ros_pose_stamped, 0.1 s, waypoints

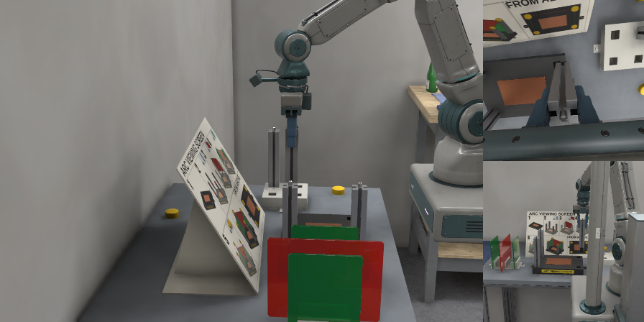R 504 153 227, 0 0 -100, -4 -100 0, 30. Base. Camera 495 1586 619, 9 -95 -30, -100 -9 -2
pose: {position: {x: 0.5040, y: 0.1528, z: 0.2267}, orientation: {x: 1.000, y: -0.020, z: -0.001, w: 0.002}}
gripper: {position: 0.0298}
base: {forward: 0.0000, left: 0.0000, turn_left: 0.000}

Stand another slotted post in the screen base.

pose: {position: {x: 0.4966, y: 0.1690, z: 0.2166}, orientation: {x: 1.000, y: -0.019, z: 0.001, w: 0.000}}
gripper: {position: 0.0000}
base: {forward: 0.0006, left: 0.0000, turn_left: 0.000}
